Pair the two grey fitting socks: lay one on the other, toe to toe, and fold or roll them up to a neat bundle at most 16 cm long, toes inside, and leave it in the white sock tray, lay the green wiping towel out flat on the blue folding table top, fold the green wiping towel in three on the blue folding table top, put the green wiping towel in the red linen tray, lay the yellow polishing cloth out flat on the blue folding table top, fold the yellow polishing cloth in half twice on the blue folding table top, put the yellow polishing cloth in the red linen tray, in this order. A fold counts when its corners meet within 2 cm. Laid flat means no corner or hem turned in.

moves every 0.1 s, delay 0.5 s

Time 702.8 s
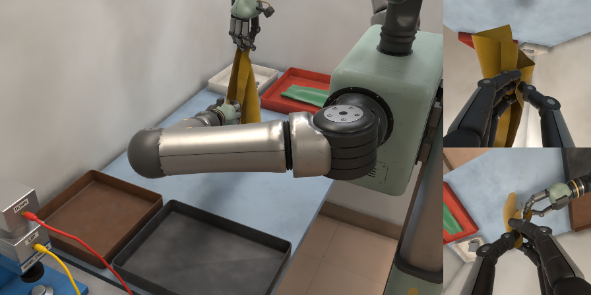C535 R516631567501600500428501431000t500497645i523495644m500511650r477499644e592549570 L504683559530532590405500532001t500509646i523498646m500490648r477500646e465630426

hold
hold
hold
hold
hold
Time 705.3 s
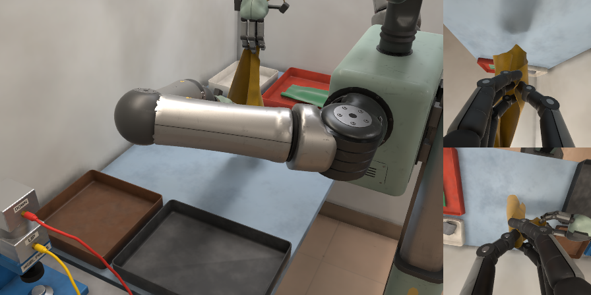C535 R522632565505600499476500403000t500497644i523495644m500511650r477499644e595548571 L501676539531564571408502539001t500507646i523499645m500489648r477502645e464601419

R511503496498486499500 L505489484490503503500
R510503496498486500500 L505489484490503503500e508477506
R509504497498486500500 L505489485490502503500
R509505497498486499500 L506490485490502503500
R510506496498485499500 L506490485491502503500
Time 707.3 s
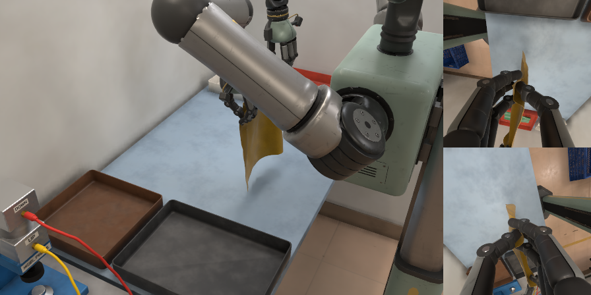C535 R542649558513599493577485437000t500498644i523495644m500511650r477499644e604559583 L513657508518598503413514547000t500506646i523499645m500488649r477504644e484562434

hold
hold
hold
hold
hold
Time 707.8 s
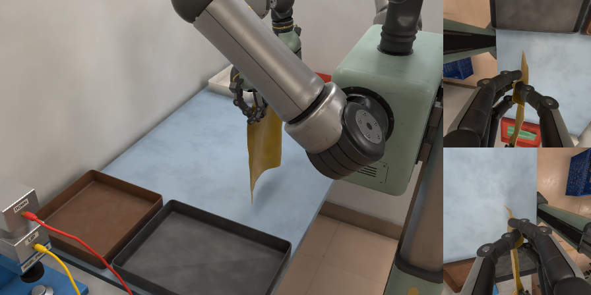C535 R546655557515599492586483453000t500498644i523495644m500511650r477499644e604562585 L518655505515599492414517548000t500506645i523499645m500488649r477504644e489558440

R500499498 L500500498
hold
hold
R500499498
hold
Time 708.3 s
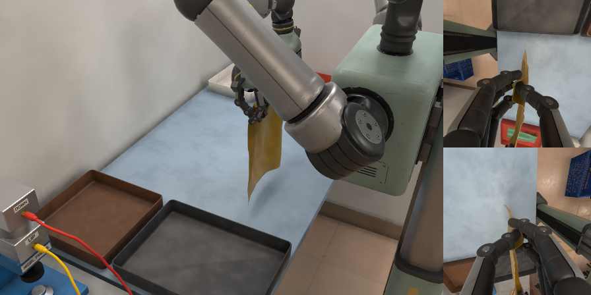C535 R546655557514599492586483453000t500498644i523495644m500511650r477499644e604562585 L518655505515599491414517547000t500506645i523499645m500488649r477504644e489558440

hold
R501499498
hold
hold
hold
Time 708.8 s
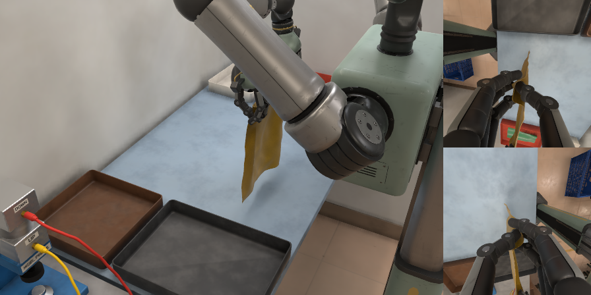C535 R545655557514599492586484453000t500498644i523495644m500511650r477499644e604562585 L517655505515599491414517547000t500506645i523499645m500488649r477504644e489559440

hold
hold
hold
hold
hold
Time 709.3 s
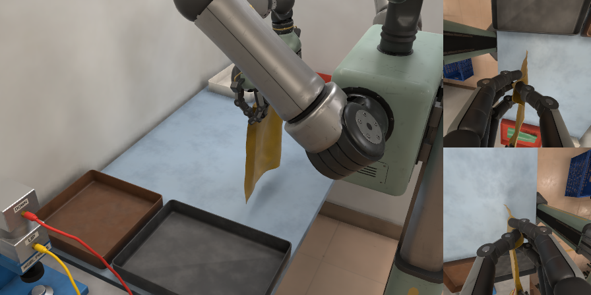C535 R545655557514599492586484453000t500498644i523495644m500511650r477499644e604562585 L517655505515599491414517547000t500506645i523499645m500488649r477504644e489559440

hold
hold
hold
hold
hold
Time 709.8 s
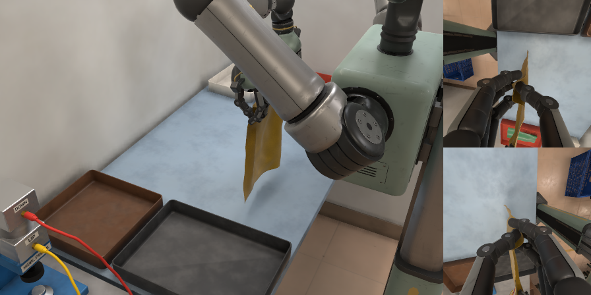C535 R545655557514599492586484453000t500498644i523495644m500511650r477499644e604562585 L517655505515599491414517547000t500505645i523499645m500488649r477504644e489559440

hold
R496499501501499501500 L496500500501501501500
R490500504502499502500 L490500503501501502500
R483501507502500503500 L484500507502500503500
R479501509502500504500 L480501510502500504500
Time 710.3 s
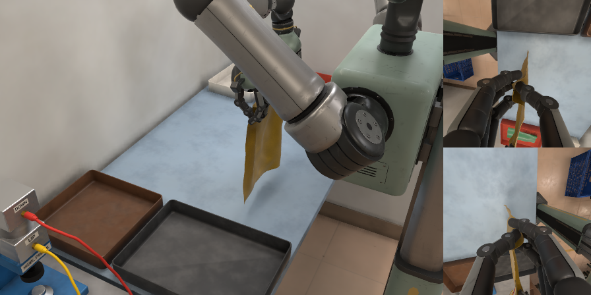C535 R545655557514599492586484453000t500498644i523495644m500511650r477499644e604562585 L517655505515599491414517547000t500505645i523499645m500488649r477504644e489559440

R478501510502500504500 L478502510502500504500e505498506
R479502510503500504500 L479502510503500505500
R479501510503500505500 L478501510503500505500
R479500509503500505500 L479500509503500505500
R478500510503500505500 L478500509502500505500
R477500510502500505500e488507503 L478500510502500505500
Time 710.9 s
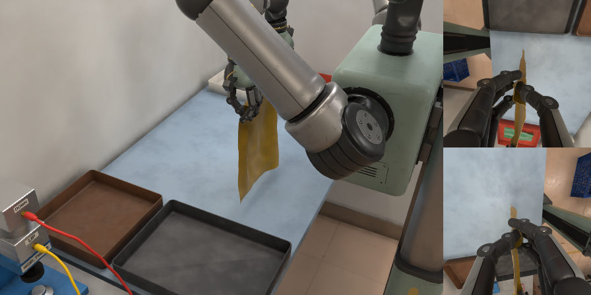C535 R536656562509599495588490453000t500498644i523495644m500511650r477499644e599562585 L508656510510599494413511548000t500505645i523499645m500488649r477504644e490558442

R477501510502500505500 L478501511503500504500
R478501511503500505500 L478502511503500504500
R478500510503500505500 L478502510503500505500
R478501509503500505500 L478501510503500505500
R478500510503500505500 L478500511503500505500
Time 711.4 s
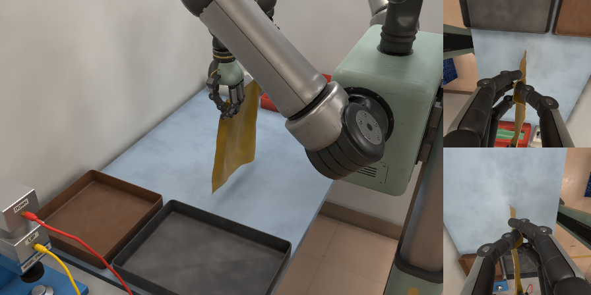C535 R525657568502600500588498452000t500498644i523495644m500511650r477499644e593564585 L497657515502600498413502549000t500505645i523499645m500488649r477504644e492558445

R477500510502500505500e486507501 L478500511503500505500
R478500510502500504500e486511503 L479500511502500504500
R479501510503500504500 L479500512502500504500
R478501511503500505500 L479501511503500505500e503504510
R478501511503500505500 L479501510503500505500
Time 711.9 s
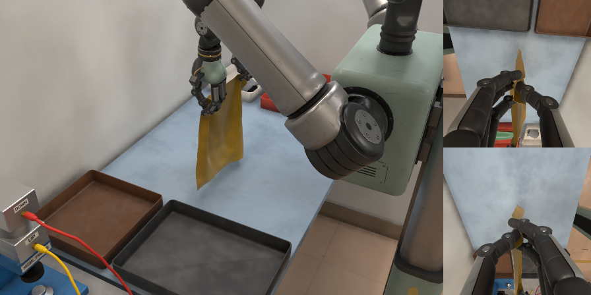C535 R512658574493600504588508453000t500498644i523495644m500511650r477499644e587565585 L485658522494600503413493549000t500505645i523499645m500488649r477504644e492560449

R479501510503500505500e487510501 L479500510503500505500
R478501510502500505500 L478500511503500505500
R478501512502500505500e487511502 L478501511503500505500
R477501512503500505500 L478501511503500504500
R477501511503500505500 L478500510502500504500
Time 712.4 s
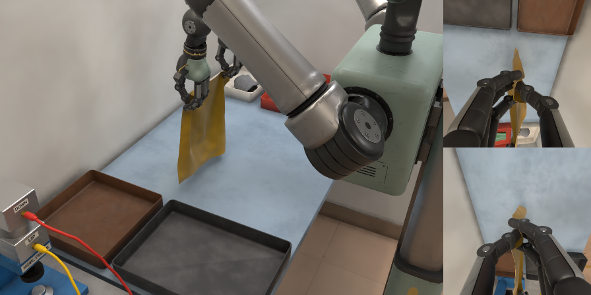C535 R498659582485598509587518453000t500498644i523495644m500511650r477499644e581569585 L471659531485599508414483548000t500505645i523499645m500488649r477504644e493562453

R477500510503500505500 L478500509502500505500
R477499509503500505500e485510498 L479500509503500505500e494516508
R478500509503500504500 L480501509503500505500
R483501507502500503500e488511500 L483502508502500504500e494517507
R488500505501500503500 L488500506502500503500
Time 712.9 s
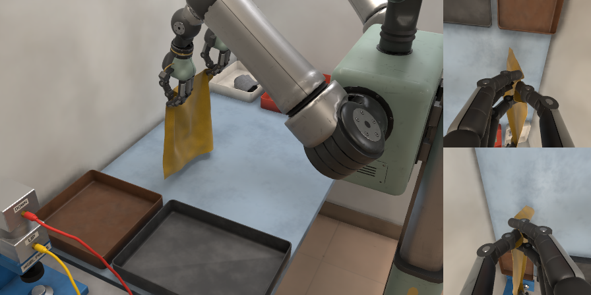C535 R487660589477597513585526454000t500499644i523495644m500511650r477499644e575574585 L460659537478597512416475547000t500505645i523499645m500488649r477504644e493566458

R495500503 L495500502
hold
R502498498501500501500
hold
L500499498
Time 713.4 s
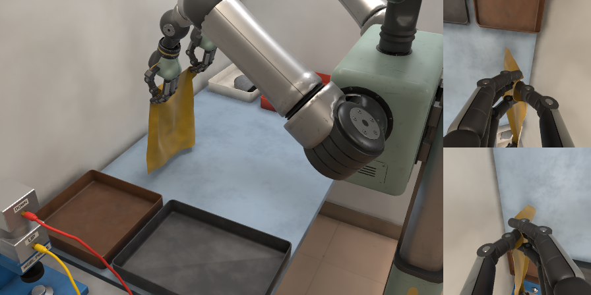C535 R475660594471594517583534456000t500499644i523495644m500511650r477499644e570578585 L449660543471594516418467546000t500505645i523499645m500488649r477504644e491572461

R500499498
R500499498
hold
hold
hold
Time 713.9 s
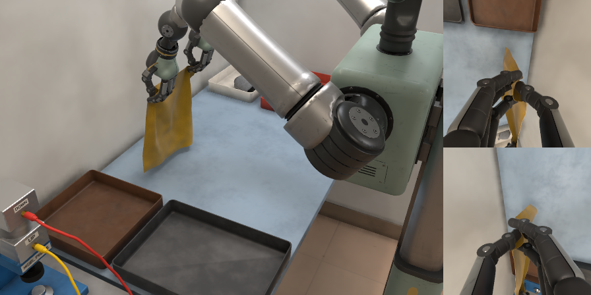C535 R475660595469594517582535456000t500499644i523495644m500511650r477499644e570578585 L448660543470594516418466546000t500505645i523499645m500488649r477504644e491572461

hold
hold
hold
R502502498 L501503498
R505506497 L502507497
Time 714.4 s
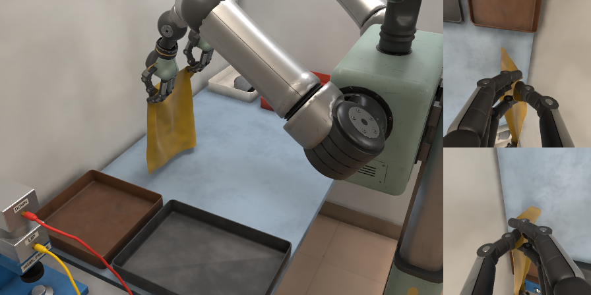C535 R474660595469594517582535456000t500499644i523495644m500511650r477499644e570578585 L448660543470594516418466546000t500505645i523499645m500488649r477504644e491572461

R507511497499500500500 L504511496
R509513496 L507513495500499500500
R511513495 L509513494
R513512492 L511512492500500501500
R515509491501500501500 L513510491501500501500
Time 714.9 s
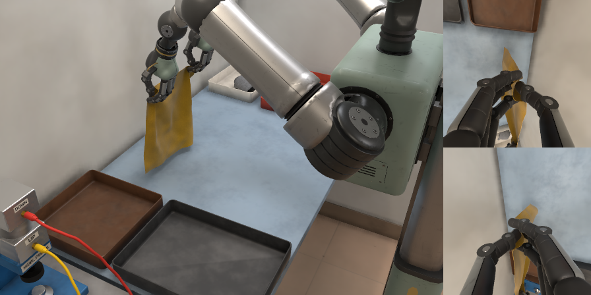C535 R475661595469594517582535456000t500499644i523495644m500511650r477499644e570579586 L448662543470594516418466546000t500505645i523499645m500488649r477504644e490573461

R516507491 L515507491501500501500
R516506490501500501500 L516506490
R515506490 L516506490501500501500
R515507491500500501500 L515507491501500501500
R515508491 L514508491
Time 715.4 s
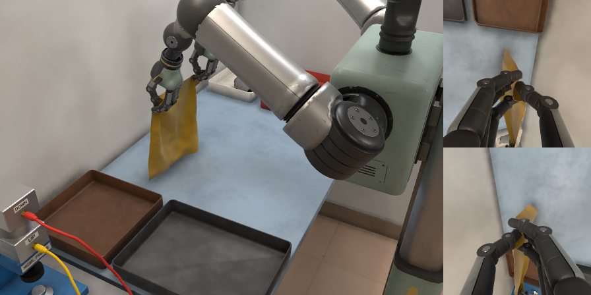C535 R480669592469594517582535455000t500499644i523495644m500511650r477499644e575582590 L452669541469594516418465545000t500505645i523499645m500488649r477504644e488574459

R514509492501500501500e507502503 L514509492500500501500
R514509492 L514510492
R513510492500500501500 L513511491501500501500
R513511492500500501500e507512507 L512512491501500501500
R513511491501500501500e506516508 L513513491501500501500
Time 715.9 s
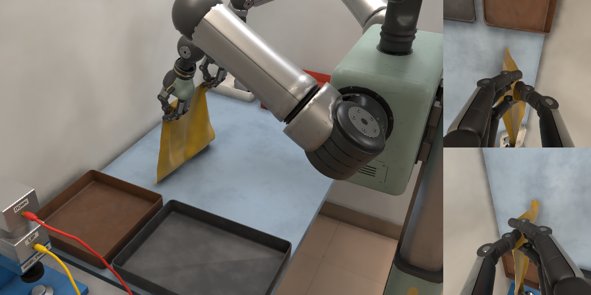C535 R488673588467593518581537456000t500499644i523495644m500511650r477499644e581584593 L460673536467593517419463545000t500505645i523499645m500488649r477504644e486573456

R513511492 L513513492
R512513492501500501500 L512513492500500501500
R511513492 L512513492500500501500
R512513493500500501500 L512513492501500501500
R512513493500500501500 L512513492501500501500
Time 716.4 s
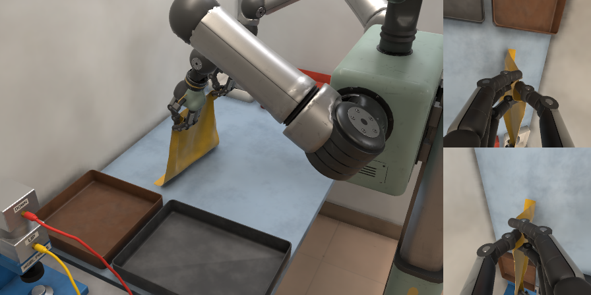C535 R495679584465592519581539456000t500499644i523495644m500511650r477499644e586588596 L467679532466592518419461544000t500505645i523499645m500488649r477504644e485575456

R513513493501500501500 L512512493
R513513493501500501500 L512513493500500501500
R512513492 L512513493
R511513492500500501500 L511512493501500501500
R511513493501500502500 L511512493
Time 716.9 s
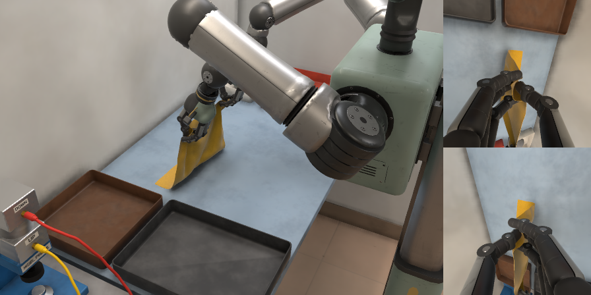C535 R502686581464591520580541456000t500499644i523495644m500511650r477499644e589593598 L474687529464591519420459544000t500505645i523499645m500488649r477504644e484578457

R512513493 L512513492501500501500
R513513493e506517504 L512513492e504507509
R512512493500500501500 L512513493501500502500
R512512494501500502500 L512512493
R512512493501500502500 L513512492501500501500
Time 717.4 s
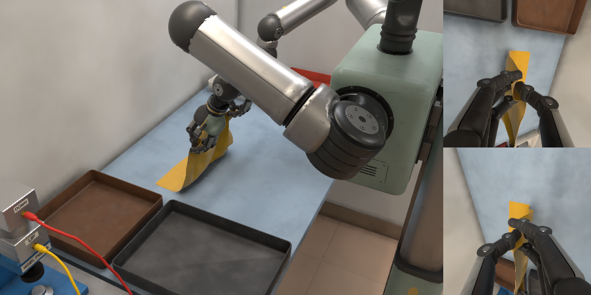C535 R508694577462590520579543457000t500499644i523495644m500511650r477499644e591597599 L480694526462590520421457544000t500505645i523499645m500488649r477504644e484582460

R512512492501500502500 L512512492501500502500
R512512491 L512513492
R512512492501500502500e504514503 L512513492501500501500
R512513492501500502500e507519502 L512512492501500502500e499516506
R511513493501500502500 L512512493e497521505
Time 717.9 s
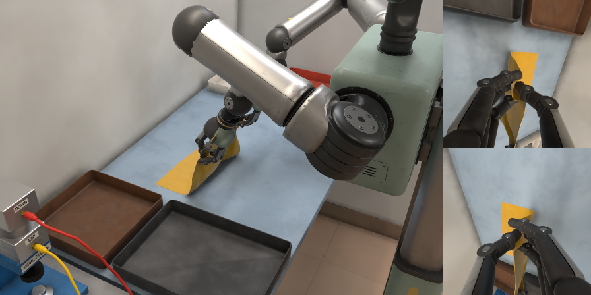C535 R515702574459589522578546457000t500499644i523495644m500511650r477499644e595604601 L487702522460589521422455543000t500505645i523499645m500487649r477504644e486585464

R511512493501500502500 L513512493501500501500
R512512492 L513513492501500502500e498522506
R512512492501500501500 L512513492501500502500e497526505
R513512492501500502500e512516501 L512513492
R513512492501500502500e516520501 L512512493501500502500
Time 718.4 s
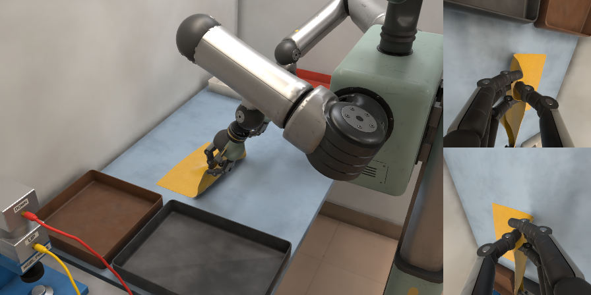C535 R520709571457587523576549458000t500499644i523495644m500511650r477499644e598611602 L492709519457588523423452542000t500505645i523499645m500487649r477504644e486593468

R513512493 L513512493
R512512493 L513512493
R512513492 L512514492
R512512491500500501500 L511513493
R512511491e515513499 L511513493
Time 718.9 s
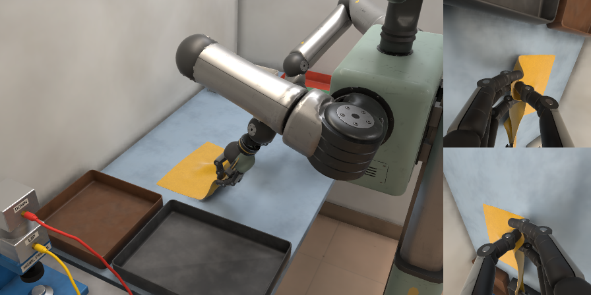C535 R527717567455586525575552459000t500499644i523494644m500511650r477499644e603619602 L499717515455586524425449541000t500505645i523499645m500487649r477504644e487603472

R512511492501500501500 L512512493501500501500
R512512493e515512498 L513511492
R512511493 L512511492e503520503
R510509493 L510510493e499522498
R506506495 L507507495e499518497
